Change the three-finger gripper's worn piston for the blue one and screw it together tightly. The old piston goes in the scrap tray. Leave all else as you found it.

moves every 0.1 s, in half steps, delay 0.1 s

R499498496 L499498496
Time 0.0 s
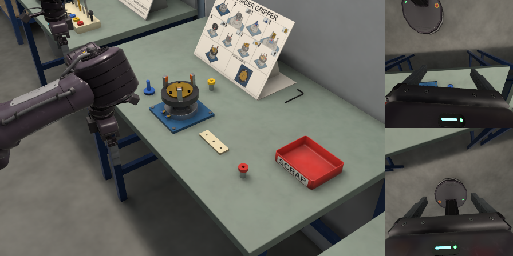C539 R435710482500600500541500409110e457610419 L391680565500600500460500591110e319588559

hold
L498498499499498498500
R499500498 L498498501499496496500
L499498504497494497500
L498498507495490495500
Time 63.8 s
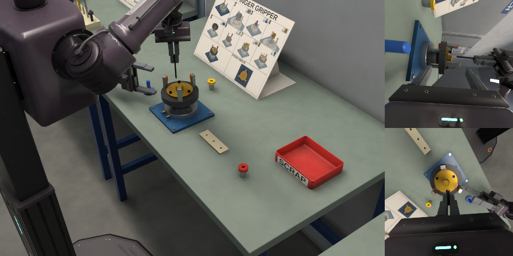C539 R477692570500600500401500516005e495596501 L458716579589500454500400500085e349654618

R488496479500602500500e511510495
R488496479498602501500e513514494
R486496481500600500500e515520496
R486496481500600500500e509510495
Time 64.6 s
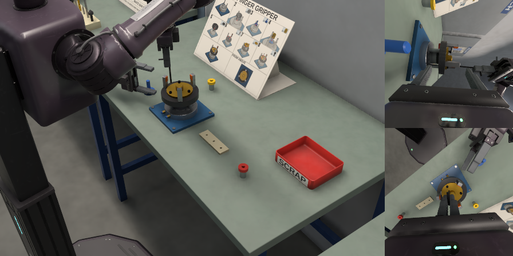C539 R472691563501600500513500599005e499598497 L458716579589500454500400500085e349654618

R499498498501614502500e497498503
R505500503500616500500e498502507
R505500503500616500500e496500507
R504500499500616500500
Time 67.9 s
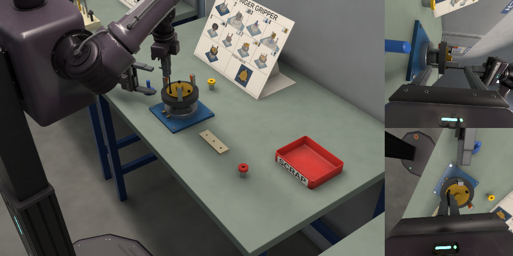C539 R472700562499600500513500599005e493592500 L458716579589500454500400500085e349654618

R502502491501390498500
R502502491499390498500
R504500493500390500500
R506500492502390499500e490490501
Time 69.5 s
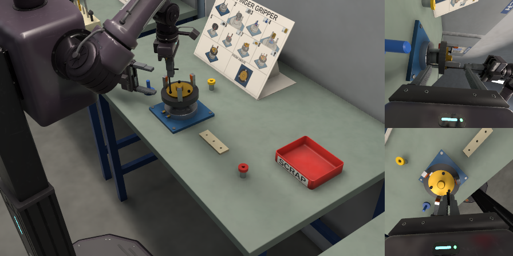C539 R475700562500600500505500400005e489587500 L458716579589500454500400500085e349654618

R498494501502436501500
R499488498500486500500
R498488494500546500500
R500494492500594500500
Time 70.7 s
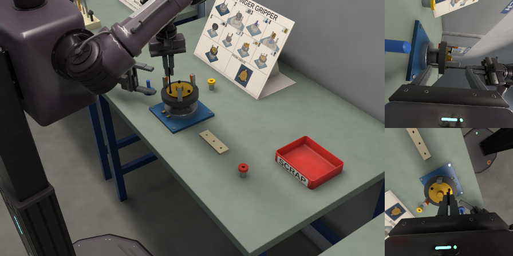C539 R473698561500600500400500500005e499598497 L458716579589500454500400500085e349654618

R493500498500618500500e507520504
R496498499500616500500
R494498502500616500500e506520507
R494500502500616500500
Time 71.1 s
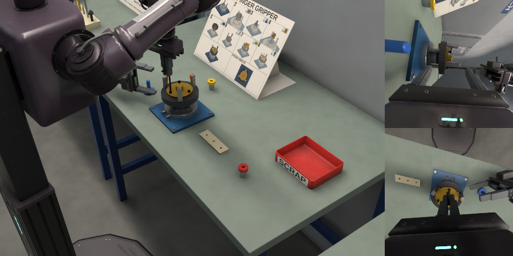C539 R472698561500600500438500578005e501602497 L458716579589500454500400500085e349654618

R494500502500616500500e499510511
R499498502500616500500e496502509
R499498504500616500500e498502507
R501500504500616500500e498502507
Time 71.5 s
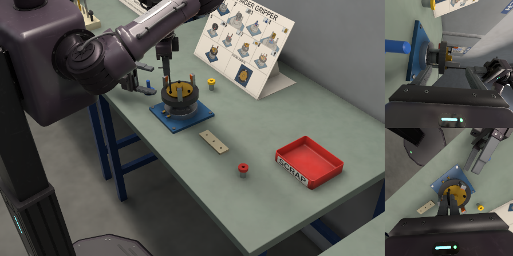C539 R472698563500600500521500598005e501604498 L458716579589500454500400500085e349654618

R502500501500616500500e497500505
R502498501500618500500e497500505
R504498501500616500500e501508504
R506498500500616500500e499502502
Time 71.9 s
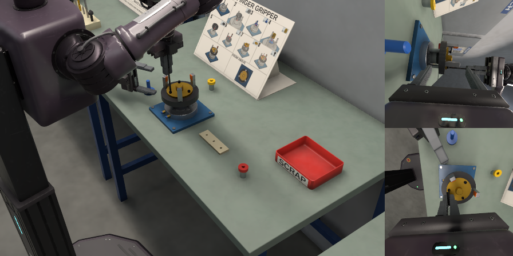C539 R472698564500600500593500536005e501604499 L458716579589500454500400500085e349654618

R506498498501616502500e502506499
R506498498500608500500e500498500
R503502497500568500500
R501504496e497496503
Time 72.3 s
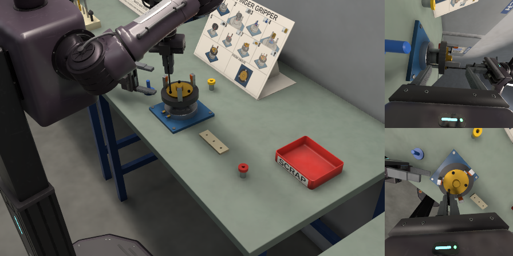C539 R474698564500600500597500475005e501604499 L458716579589500454500400500085e349654618

R501506496500504500500
R499508496
hold
hold
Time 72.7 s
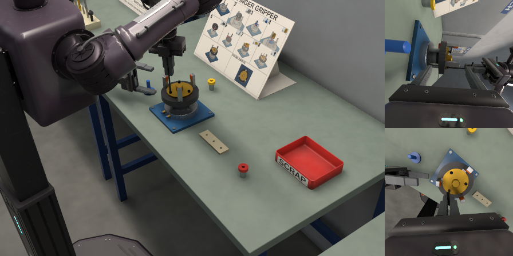C539 R473700564500600500596500473005e501604499 L458716579589500454500400500085e349654618

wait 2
R497500497500450500500
R495500495500400500500
R495500495500384500500e483472505
R494500493500384500500
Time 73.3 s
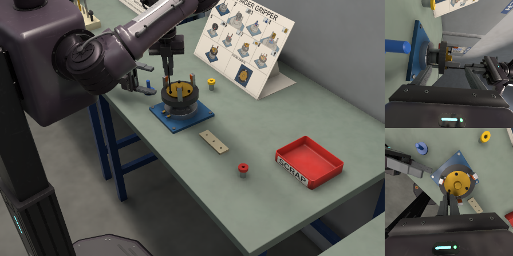C539 R473700564500600500598500521005e498600500 L458716579589500454500400500085e349654618

R496500493502384499500e481472505
R495500491502384499500e480470504
R497500490500384500500e478472504
R498500492499384498500e476474505
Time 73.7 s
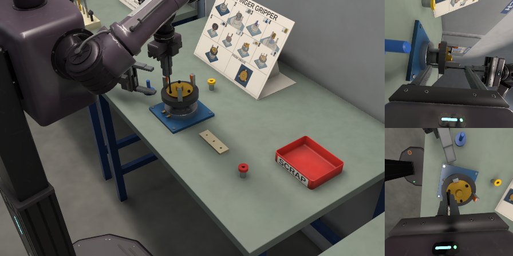C539 R472699563499600500546500589005e494593500 L458716579589500454500400500085e349654618

R500500492499384498500e476474505
R502500491502384499500e476472503
R504500491502384499500e476472503
R504500493502384499500e474474503
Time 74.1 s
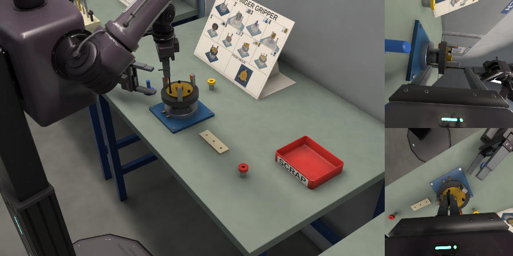C539 R472699561499600500460500592005e489587500 L458716579589500454500400500085e349654618

R506500492501384498500e480484504
R507500494501384498500e488492503
R507500496500384500500e493496504
R508500498500384500500e495498505
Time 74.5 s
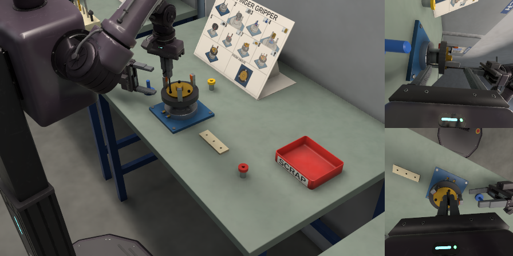C539 R473699560500600500404500527005e486584499 L458716579589500454500400500085e349654618

R506500498502384499500e501504504
R506500500502384499500e509512502
R505500503502384499500e515516502
R505500503502384499500e507510504
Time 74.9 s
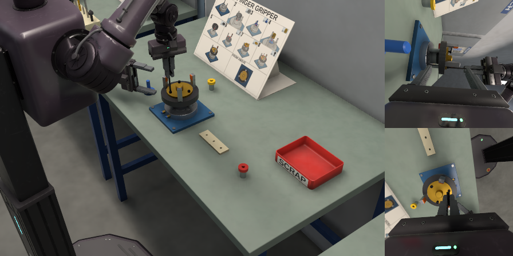C539 R474699561500600500418500443005e487585499 L458716579589500454500400500085e349654618

R503500503502384499500e512516505
R501500504500384500500e512516505
R499500504500384500500e504510507
R499500504501392502500
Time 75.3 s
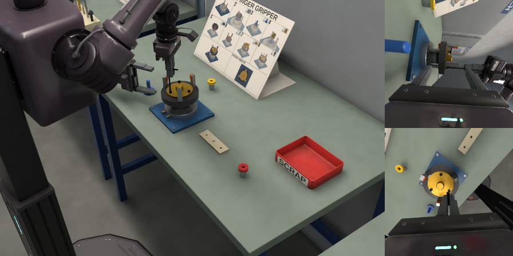C539 R475699562500600500492500400005e489587500 L458716579589500454500400500085e349654618

R498494501501432502500
R499488498502484499500
R498488494502546499500
R500494492500594500500
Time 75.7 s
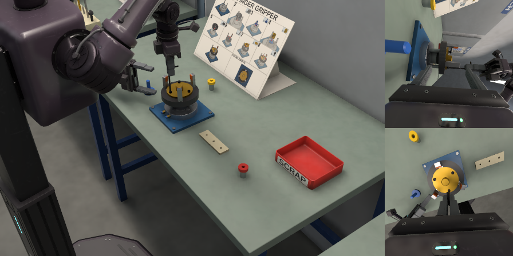C539 R475698563500600500526500403005e488586499 L458716579589500454500400500085e349654618

R501498489500612500500
R500500492500616500500
R497500490500616500500
R496498493500616500500e520526496
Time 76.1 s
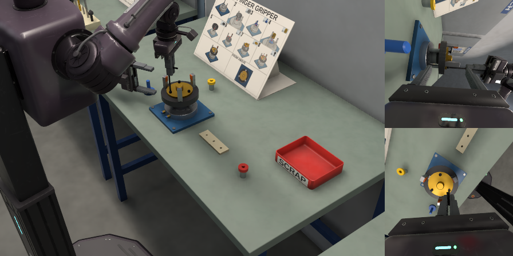C539 R475698561500600500445500417005e495592497 L458716579589500454500400500085e349654618

R494498493500616500500e516524499
R492498494500616500500e517526501
R493500496500616500500e517528501
R495500495500616500500
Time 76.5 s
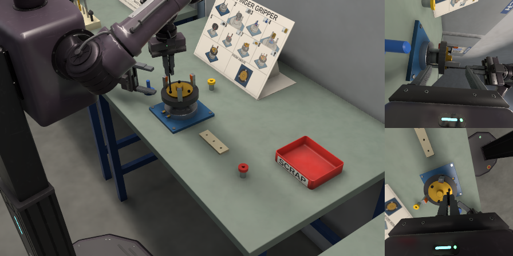C539 R473698561500600500401500490005e499597497 L458716579589500454500400500085e349654618

R495498497500616500500e509520504
R494498500500616500500
R492500502500616500500e507520509
R494500502500616500500e507522509
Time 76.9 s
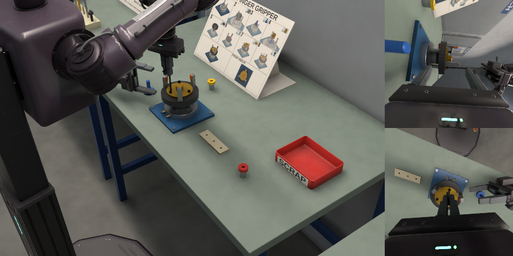C539 R472698561500600500429500571005e501602497 L458716579589500454500400500085e349654618

R497498503500616500500e500510508
R499500502500616500500e498504507
R499500502500616500500e498504507
R501498502500616500500e496502507
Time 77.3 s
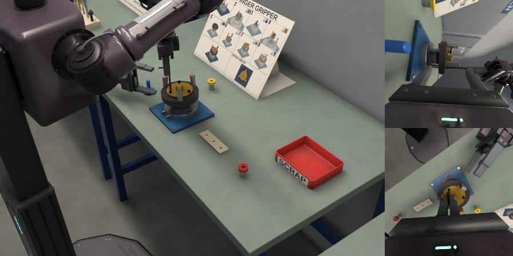C539 R472698562500600500510500600005e501604498 L458716579589500454500400500085e349654618

R503498503500616500500e496500507
R503498503500616500500e497500505
R504498501500616500500e501506504
R506498498500616500500e499502502
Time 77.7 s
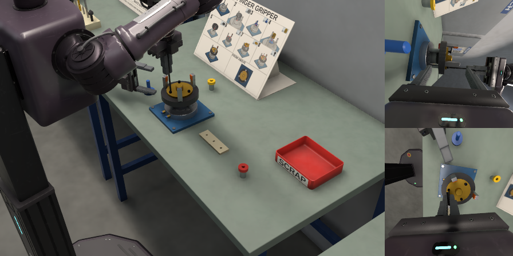C539 R472698564500600500583500556005e501604499 L458716579589500454500400500085e349654618

R506500498500616500500e502506501
R506500498500608500500e500500500
R503500497500568500500e496492501
R501502496500524500500
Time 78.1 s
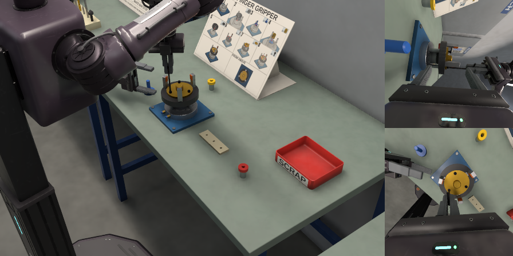C539 R474698564500600500598500478005e500603499 L458716579589500454500400500085e349654618

R499506496
R499510496
hold
hold
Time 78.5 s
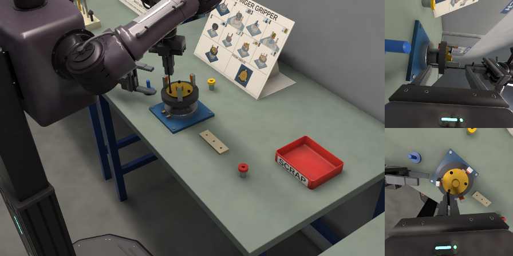C539 R473699564500600500596500474005e500604499 L458716579589500454500400500085e349654618

R497500497502450499500
R495500495500402500500e487478504
R495500495500384500500
R494502493500384500500e481472505
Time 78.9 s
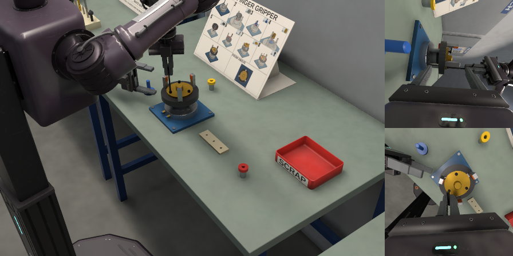C539 R473699564500600500598500521005e499600500 L458716579589500454500400500085e349654618

R496500493500384500500e481470505
R495500491500384500500e481472505
R497500490500384500500e478472504
R499500490501384498500e478472502
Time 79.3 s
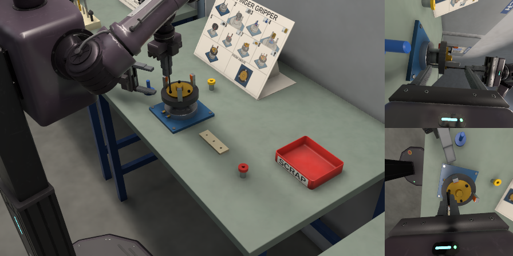C539 R472699563499600500546500589005e494593500 L458716579589500454500400500085e349654618

R499502490501384498500e476474505
R502502491499384498500e474474505
R504502491500384500500e474474505
R504500493500384500500e474474503
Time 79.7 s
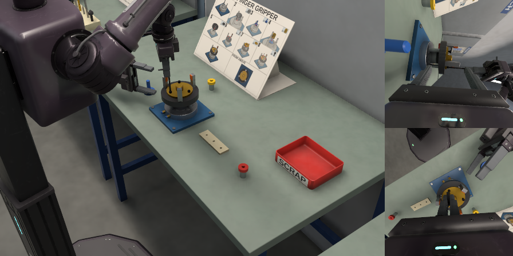C539 R472699561500600500460500592005e489587499 L458716579589500454500400500085e349654618

R506500492502384499500
R507500494502384499500e488492503
R507500496501382498500e495498505
R506500498501384498500e495498505
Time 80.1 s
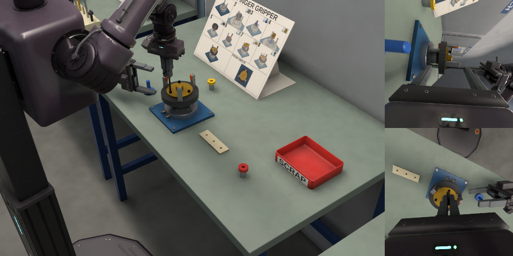C539 R473699560499600500404499527005e486584499 L458716579589500454500400500085e349654618

R506500500502384499500e501504504
R506500500500384500500e509512502
R505500503500384500500e515518502
R505500503502384499500e507510504
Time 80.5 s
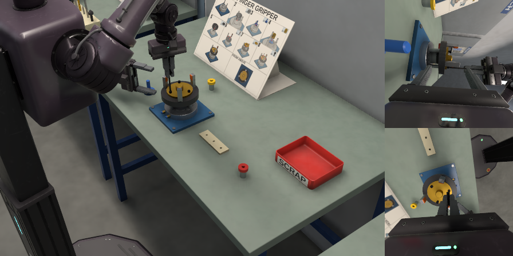C539 R474699561500600499418500443005e487585499 L458716579589500454500400500085e349654618

R503500503502384501500e513514502
R501500504502384499500e512516505
R499500504500384500500e504510507
R499500504500392500500
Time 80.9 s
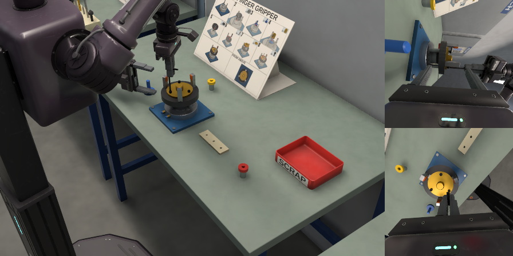C539 R475699562500600500492500400005e489586500 L458716579589500454500400500085e349654618

R498494501500432500500
R499488498500484500500
R500488494501546502500
R500494492502594501500
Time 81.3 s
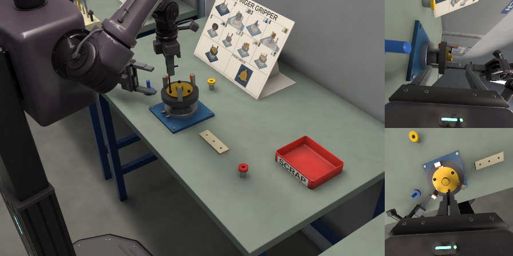C539 R475698563500600500526500403005e488586499 L458716579589500454500400500085e349654618

R501498489500612500500
R499500490500616500500
R496500493500616500500
R494498493500616500500e518526499
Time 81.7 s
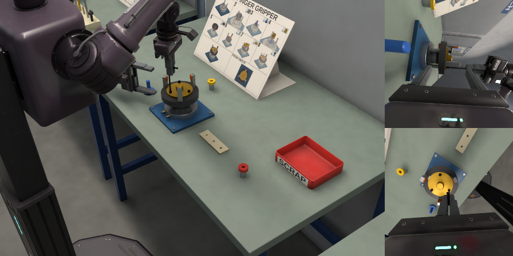C539 R475698561500600500445500417005e495592497 L458716579589500454500400500085e349654618

R494498493500616500500e516524499
R494498493500616500500e517526501
R495500495500616500500e516528504
R495500497500616500500
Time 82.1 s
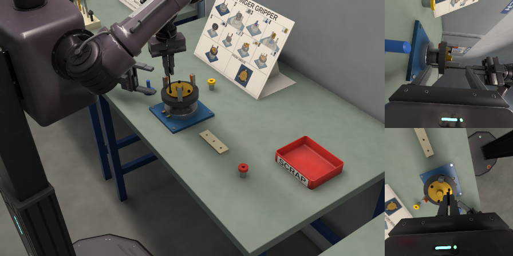C539 R473697561500600500401500490005e499597497 L458716579589500454500400500085e349654618

R493500498500616500500e508520506
R494498500500616500500
R494498502500616500500e507522509
R494500502500616500500
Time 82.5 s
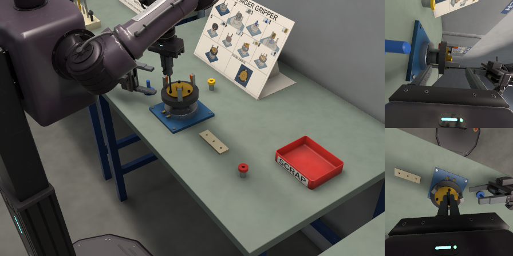C539 R472698561500600500429500571005e501602497 L458716579589500454500400500085e349654618

R496500501500616500500e500510508
R499498502500616500500e496502507
R499498504500616500500e496502507
R499498504500616500500e498502507
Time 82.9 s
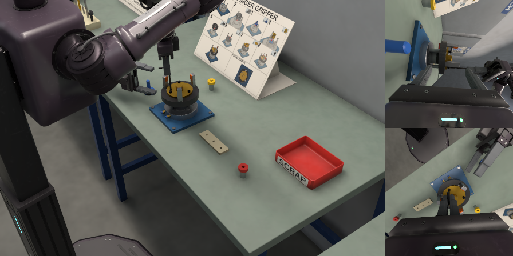C539 R472698562500600500510500600005e501604498 L458716579589500454500400500085e349654618

R502498501500616500500e497500505
R502500501500616500500e497500505
R504500501500616500500e501506504
R506498500500616500500e501500502
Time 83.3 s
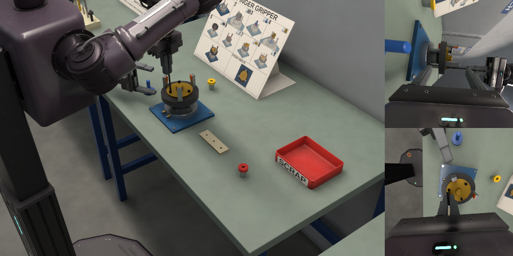C539 R472698564500600500583500555005e501604499 L458716579589500454500400500085e349654618

R506498498500616500500e504506499
R505498496500608500500e500500500
R503502497500568500500e496494501
R501504498
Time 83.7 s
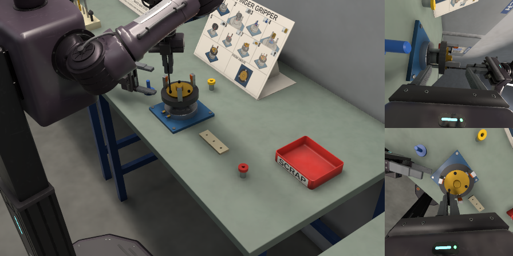C539 R474698564500600500597500478005e500603499 L458716579589500454500400500085e349654618

R499506496
R499508496
R501506496502500499500
hold
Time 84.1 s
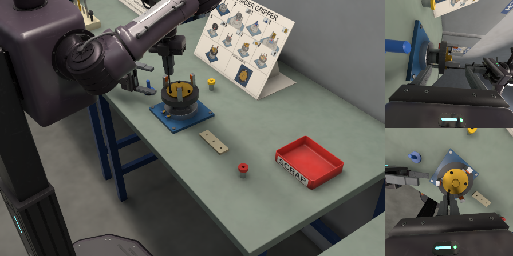C539 R473699564500600500597500474005e501604499 L458716579589500454500400500085e349654618

hold
hold
R497502497500452500500
R495500497500402500500e486478508
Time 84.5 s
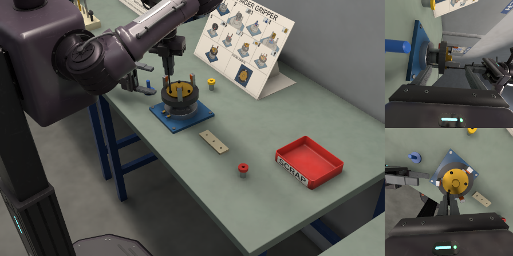C539 R473699564500600500598500478005e500603499 L458716579589500454500400500085e349654618

R493500496500384500500
R494502493500382500500e481472505
R494500493500382500500e478470504
R495500491502384499500e480472504
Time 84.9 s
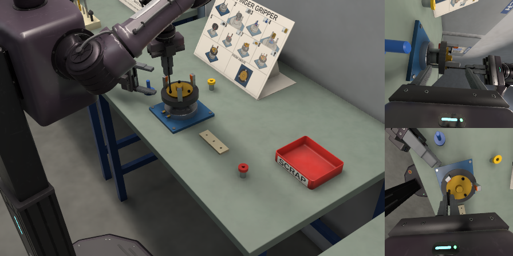C539 R472699564499600500579501561005e496597500 L458716579589500454500400500085e349654618

R497500490502384499500e480472504
R499500490500384500500e478474504
R499502490499384498500e476474505
R502502491501384498500e474472503
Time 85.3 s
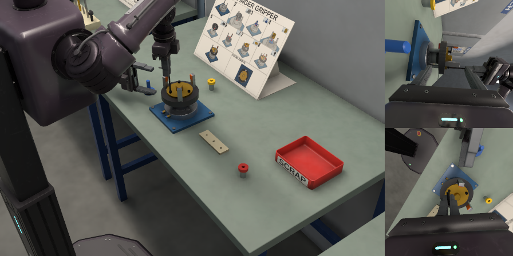C539 R471699562499600500503500600005e492590500 L458716579589500454500400500085e349654618

R504502491502384499500e474474503
R504502493500384500500e474474503
R507500494499384498500e481484505
R507500494502384499500e490492503
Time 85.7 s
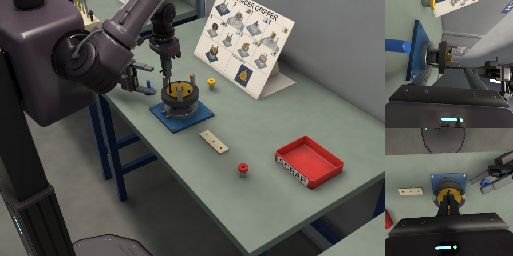C539 R472699561500600499418500557005e487584500 L458716579589500454500400500085e349654618

R507500496502384499500e494494502
R508500498502384499500e495498504
R506500500502384499500e501504504
R506502500502384499500e509512502
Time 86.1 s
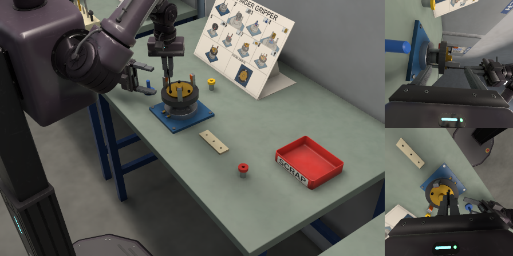C539 R474699560500600500401499484005e486583499 L458716579589500454500400500085e349654618

R505500503502384499500e515516502
R505500503502384499500e507510504
R503500503502384499500e512516505
R501500504502382499500e512516505
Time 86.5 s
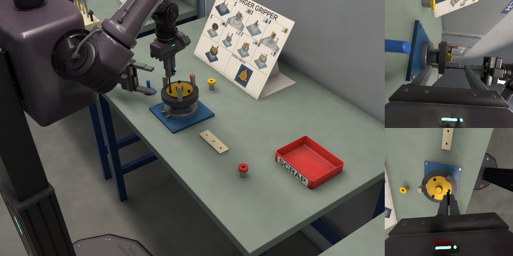C539 R475699561500600500450500413005e488586499 L458716579589500454500400500085e349654618

R499500504500382500500e504510507
R499500504501392502500
R498494501501434502500
R499488498502484499500
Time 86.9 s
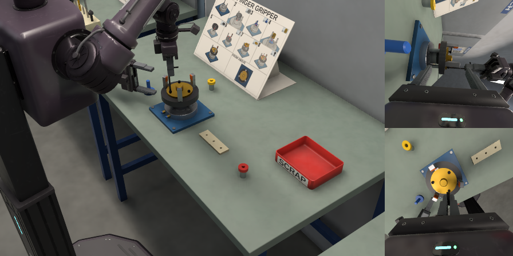C539 R475699563500600500529500404005e487585500 L458716579589500454500400500085e349654618

R498488494500544500500
R500494492500594500500
R502498491500614500500
R500500492500616500500
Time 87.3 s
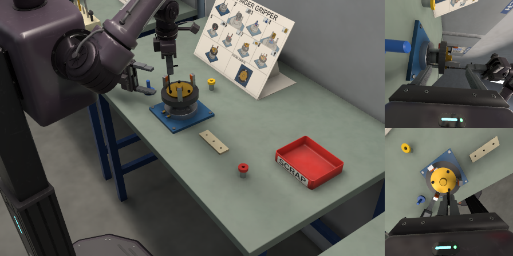C539 R475697562500600500486500401005e492588498 L458716579589500454500400500085e349654618

R497500490500616500500e522526496
R495498491500616500500e520524496
R494498493500616500500e520528498
R492500494500616500500e519530501
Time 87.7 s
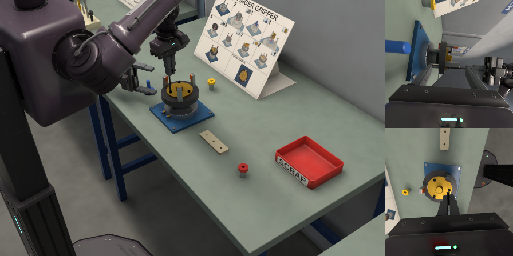C539 R474697561500600500414500448005e497594497 L458716579589500454500400500085e349654618

R495500495500616500500e517528501
R495498497500616500500
R493498498500616500500e508520506
R491500498500616500500
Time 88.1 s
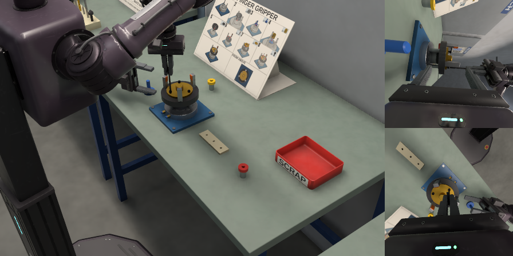C539 R473697561500600500406500533005e500599497 L458716579589500454500400500085e349654618

R494498502500616500500e507522509
R496500501500616500500
R497500503500616500500e498508509
R499500502500616500500e496502509
